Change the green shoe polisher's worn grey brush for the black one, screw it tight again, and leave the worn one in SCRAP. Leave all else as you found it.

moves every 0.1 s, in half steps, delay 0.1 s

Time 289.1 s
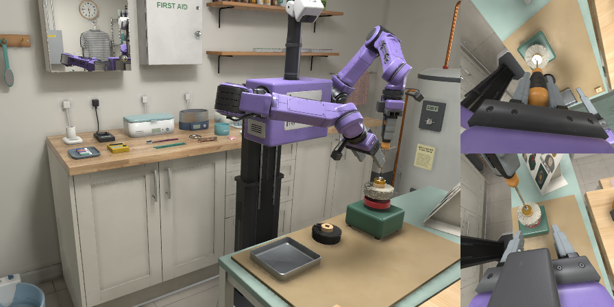C517 R617591536558571540557501418060e500542521 L635577560500600500485500401030e648496639

L500500500500568500500
L500500500500586500500
L502502501499594502500
L502500501499598502500
L502500501499598502500
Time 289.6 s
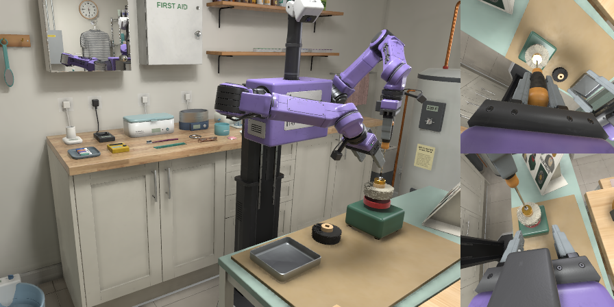C517 R617591536558571540557501418060e500542521 L635577560501600500446500416030e654500639

L498498499500598500500
L500498500500598500500
L500500500500600500500
L500500500500600500500
L500500500500600500500
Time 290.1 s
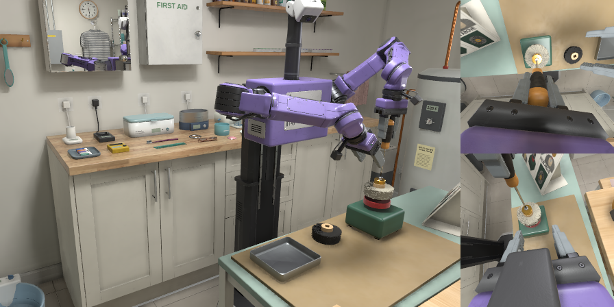C517 R617591536558571540557501418060e500542521 L635577560500600499403500475030e661506638

L499500502500588500500
L499500502500560500500
hold
hold
hold
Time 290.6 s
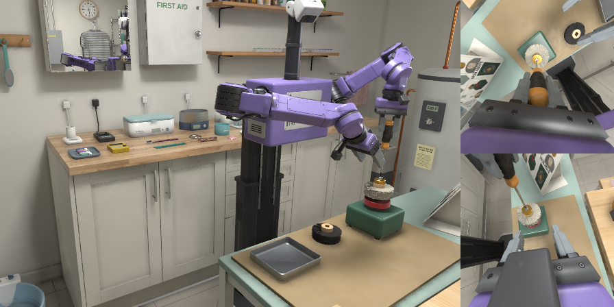C517 R617591536558571540557501418060e500542521 L635577560500600499402500521030e666512637

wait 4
L500498500
hold
L501498498
Le505508498
hold
L500500500
hold
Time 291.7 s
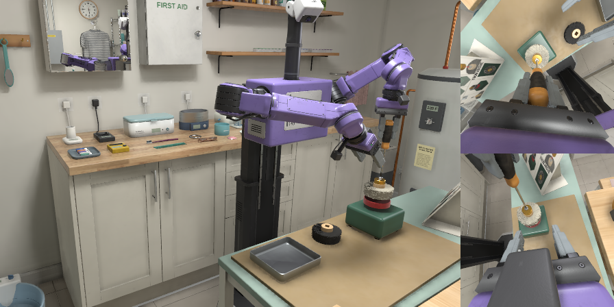C517 R617591536558571540557501418060e500542521 L635577560500600500402500522030e667512637

hold
hold
hold
hold
L499500502
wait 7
L500502500
L500504500
L500506500
L500506500
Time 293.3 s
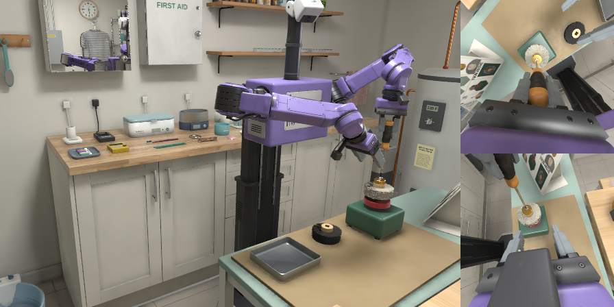C517 R617591536558571540557501418060e500542521 L635577560500600499402500522030e667513637

L500506500
L500506500
L500506500
hold
L500506500
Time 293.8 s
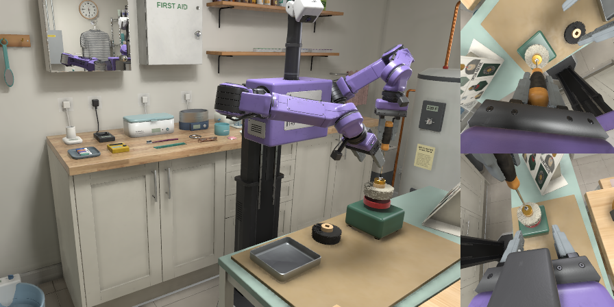C517 R617591536558571540557501418060e500542521 L635578560500600500402500522030e667513637

hold
hold
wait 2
L500506500
hold
L500508500500492500500
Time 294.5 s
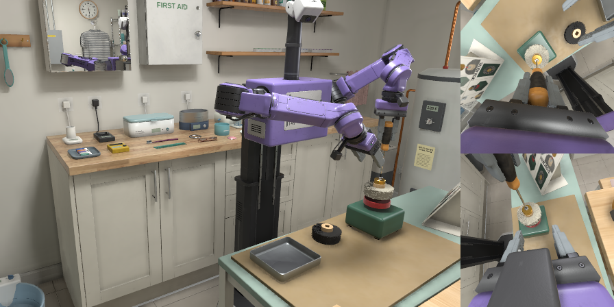C517 R617591536558571540557501418060e500542521 L635578560500600499402500522030e667513637

L500508500500472500500
L500508500500450500500
L500508500500434500500
L500508500500428500500
L500508500500426500500
